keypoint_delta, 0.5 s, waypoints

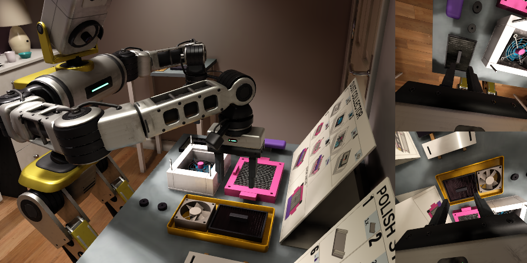R 62 410 619, 0 100 0, -94 0 35, 58. L -21 435 1031, 0 100 0, -34 0 -94, 26. Base. Camera 1351, -2 43 90, 100 6 0

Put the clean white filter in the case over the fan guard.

R500500500 L499565504498501497500500505 B500500500
